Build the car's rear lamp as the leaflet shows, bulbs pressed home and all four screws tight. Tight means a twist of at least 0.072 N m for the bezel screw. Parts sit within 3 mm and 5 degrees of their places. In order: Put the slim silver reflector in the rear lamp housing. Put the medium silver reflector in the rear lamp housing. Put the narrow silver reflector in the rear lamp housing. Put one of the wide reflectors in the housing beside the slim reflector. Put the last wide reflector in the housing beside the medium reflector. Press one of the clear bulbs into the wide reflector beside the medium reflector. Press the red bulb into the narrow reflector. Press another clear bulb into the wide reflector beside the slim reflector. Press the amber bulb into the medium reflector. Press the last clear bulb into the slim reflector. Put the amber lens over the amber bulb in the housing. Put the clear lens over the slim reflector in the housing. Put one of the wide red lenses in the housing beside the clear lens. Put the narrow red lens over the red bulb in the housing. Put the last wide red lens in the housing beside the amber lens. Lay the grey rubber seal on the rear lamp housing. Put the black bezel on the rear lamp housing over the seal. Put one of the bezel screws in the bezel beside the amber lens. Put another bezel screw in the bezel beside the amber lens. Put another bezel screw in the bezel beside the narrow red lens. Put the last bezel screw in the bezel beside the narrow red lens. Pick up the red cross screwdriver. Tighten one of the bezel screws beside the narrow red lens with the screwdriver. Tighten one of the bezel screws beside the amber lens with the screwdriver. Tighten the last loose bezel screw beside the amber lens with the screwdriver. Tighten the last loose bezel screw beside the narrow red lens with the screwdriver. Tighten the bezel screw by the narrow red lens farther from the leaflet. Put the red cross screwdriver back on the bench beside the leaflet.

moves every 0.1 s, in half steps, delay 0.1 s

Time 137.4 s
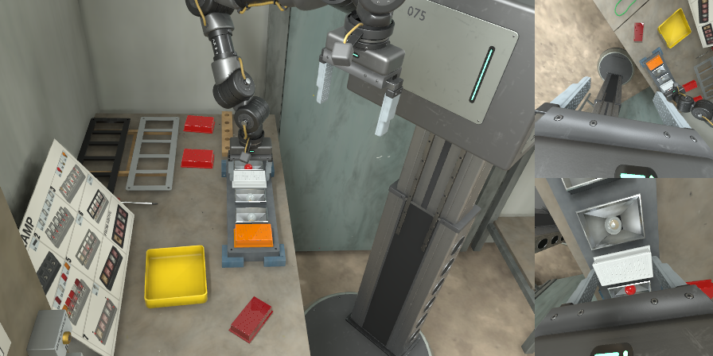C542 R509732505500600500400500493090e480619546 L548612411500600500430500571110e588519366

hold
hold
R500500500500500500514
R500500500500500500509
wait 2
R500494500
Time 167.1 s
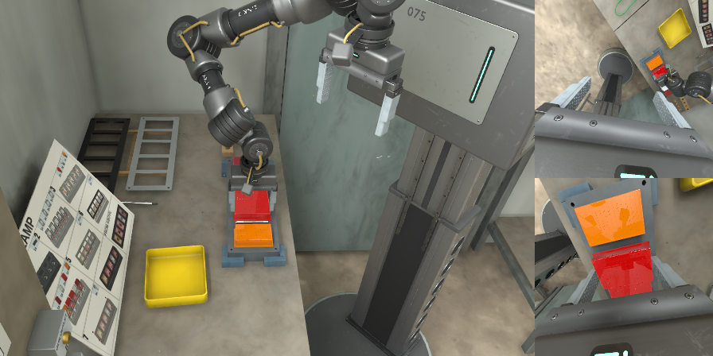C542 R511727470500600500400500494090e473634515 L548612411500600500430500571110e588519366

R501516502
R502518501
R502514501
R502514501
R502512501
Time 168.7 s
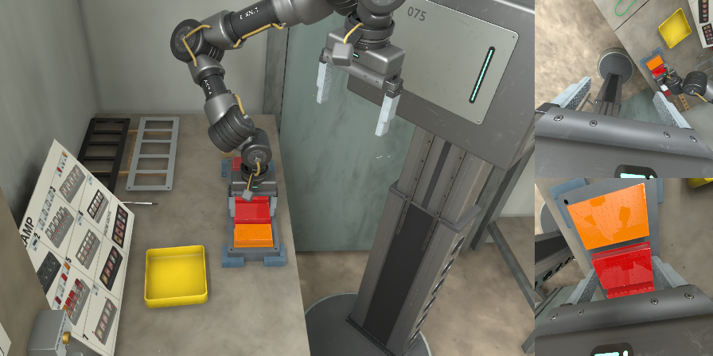C542 R511732470501600500400501493099e475637516 L548612411500600500430500571110e588519366

R500494500
R499482502
R497470503502498501500
R489466507502492501503
R478470512500486500494
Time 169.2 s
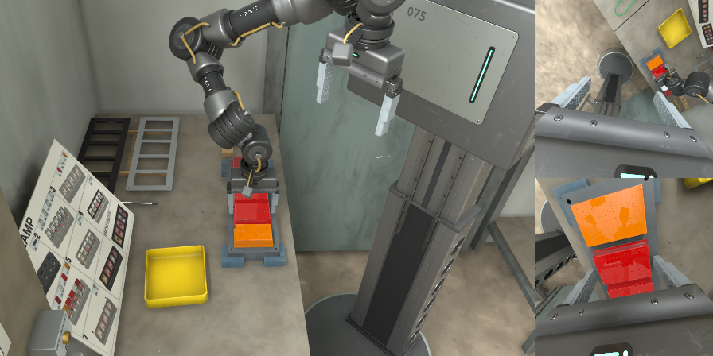C542 R511728471500600500400500493099e474635516 L548612411500600500430500571110e588519366

R467484519500482500500
R461496526500478500485
R453500532500472500500
R444500535500466500494
R439502538500462500500
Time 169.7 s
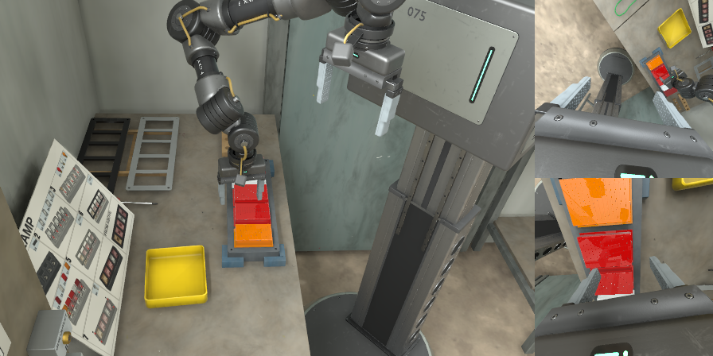C542 R502724477500600500403500475087e472627524 L548612411500600500430500571110e588519366

R438502540500462500494
R438500540500464500500
R436500540498464501493
R438500540498462501500
R440498541500462500494
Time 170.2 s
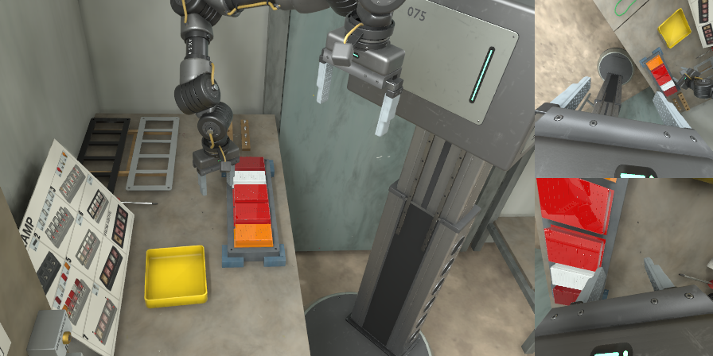C542 R485725487500600500418500443068e473618536 L548612411500600500430500571110e588519366

R439498538500462500500
R439498536500464500494
R438498540500464500500
R438498540500464500493
R438500542499462502500
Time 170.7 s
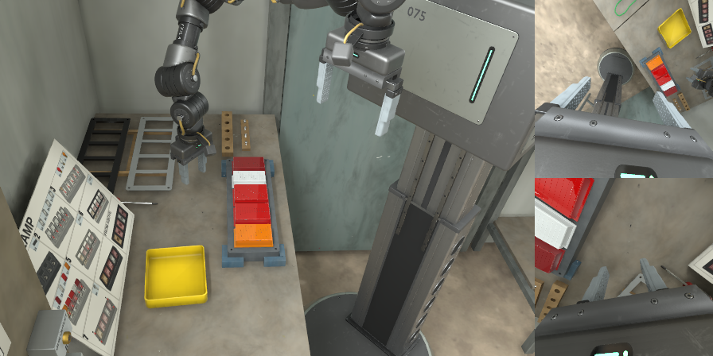C542 R469724498501600500442500419056e475611542 L548612411500600500430500571110e588519366

R438500540499462502494
R438500540500462500500e496488499
R436498540500464500494
R439496538500464500500
R444496540502464501495
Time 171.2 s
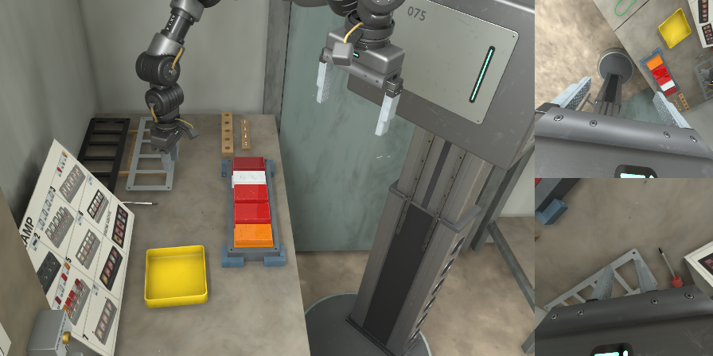C542 R452724509501600499473500404037e475608543 L548612411500600500430500571110e588519366

R451498533501468502500
R459500527499474502500
R469502520500480500500
R475506515500484500496
R480510511500488500500
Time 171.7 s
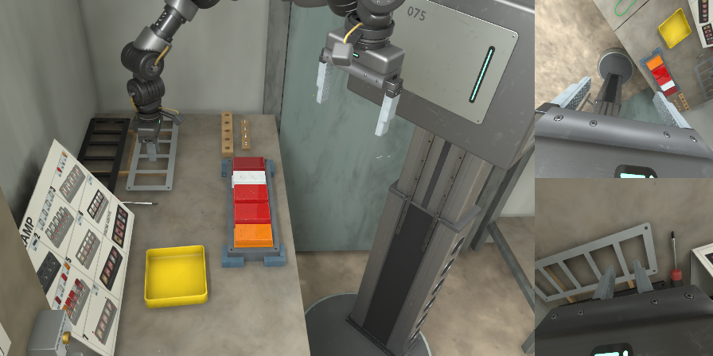C542 R440724518500600500500500400032e474608541 L548612411500600500430500571110e588519366

R487514509500492500500
R494512505
R499510502
hold
hold
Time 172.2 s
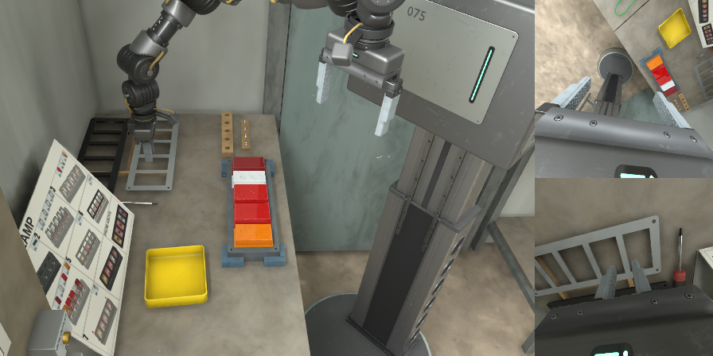C542 R437727520501600500506500400028e473611539 L548612411500600500430500571110e588519366

hold
hold
hold
R500512500
R499528498
R500544500501498502500
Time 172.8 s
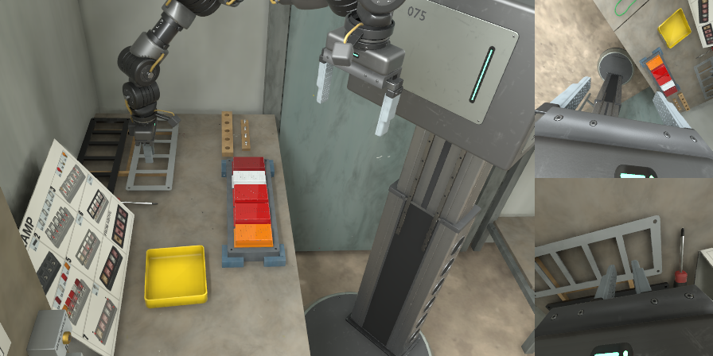C542 R437730520501600500506500400028e473613537 L548612411500600500430500571110e588519366

R499552502
R499548502
R501534498
R501520498
R500512500
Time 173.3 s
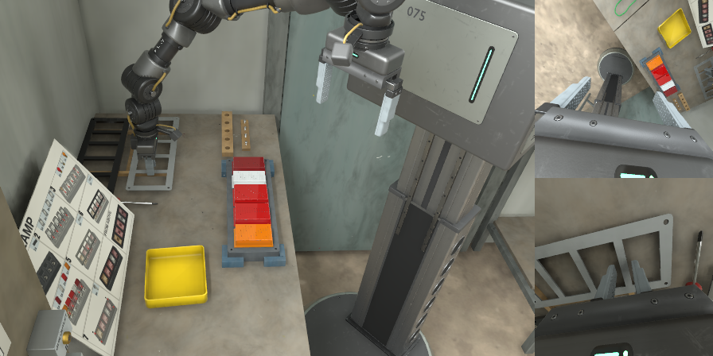C542 R436741520500600500507500400028e473621532 L548612411500600500430500571110e588519366

hold
hold
R500500500500500500479
hold
hold
hold
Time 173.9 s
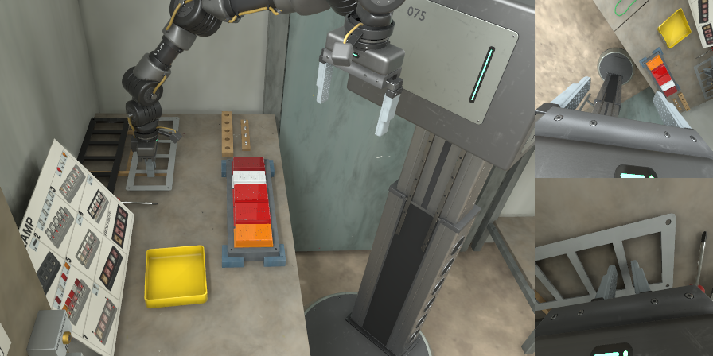C542 R436742520500600500507500400018e473622531 L548612411500600500430500571110e588519366

hold
hold
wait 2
R498486499
R498470499
R498450499
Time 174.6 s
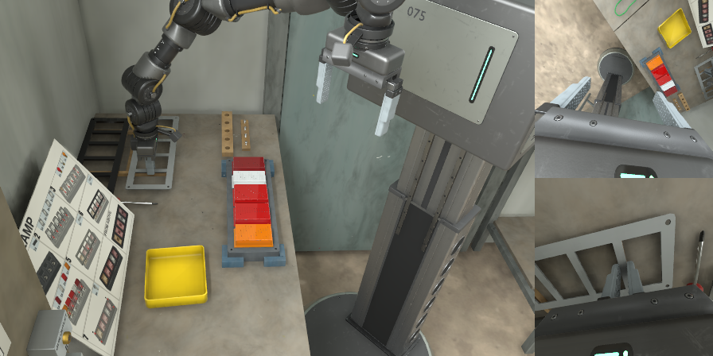C542 R436740520499600500507500400013e473622532 L548612411500600500430500571110e588519366

R502436501
R504430499
R509438498
R521456492
R534470483
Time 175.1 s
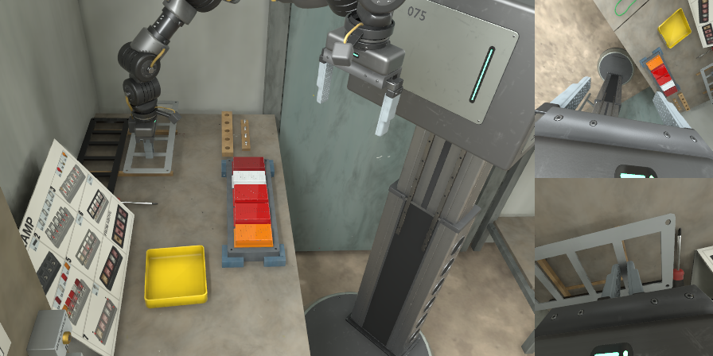C542 R437724519499600500507500400013e473610540 L548612411500600500430500571110e588519366

R549486475
R559496469
R575504459
R587504453
R590502443e496502493
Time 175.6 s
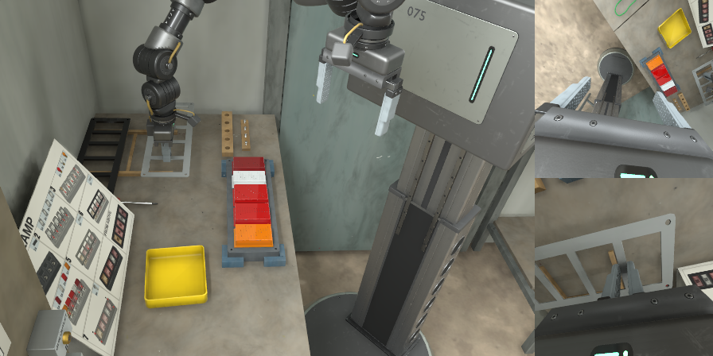C542 R453722511499600500507500400013e475606545 L548612411500600500430500571110e588519366

R590498437
R584498433501500498500
R587502432
R586502429
R582502428
